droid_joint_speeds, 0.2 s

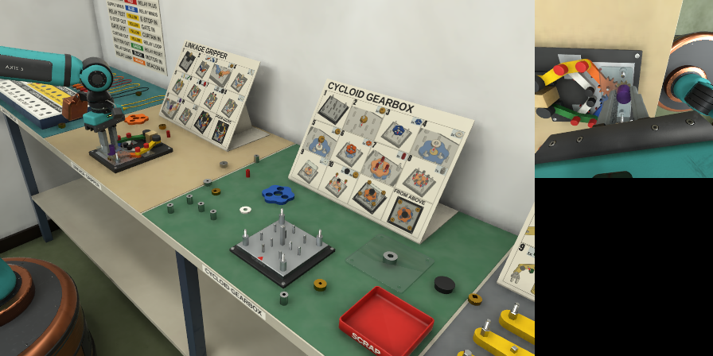R joints 40 -13 119 0 75 -126, 404 -289 905, 0 0 -100, -100 8 0, 22. Base. Camera -473 -1258 1498, 77 39 -50, 44 -90 0

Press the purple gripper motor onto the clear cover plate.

[0.01, -0.01, -0.02, 0.00, 0.03, -0.01, 1.00, 0.000, 0.000, 0.00]
